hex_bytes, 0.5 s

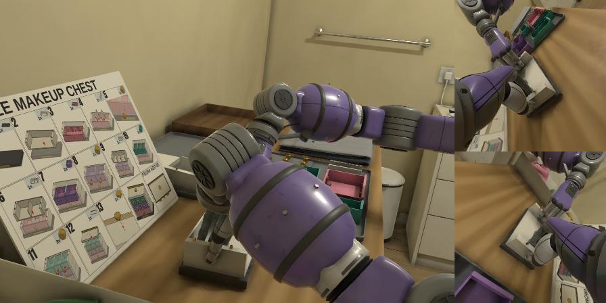R 56 378 785, -22 97 5, -24 -1 -97, 6, tips 14 36 123, 20 57 125, 4 57 125, -13 57 121. L 13 376 625, -21 98 6, -25 0 -97, 6, tips 14 -35 124, 21 -55 126, 5 -56 125, -13 -56 121. Base. Camera 426, 3 32 95, 100 -9 0

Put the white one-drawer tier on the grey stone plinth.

7E17FB75E800800800FFF8008008008008008008008008008008008007E37FC75F800800800FFF800800800800800800800800800800800800800800800
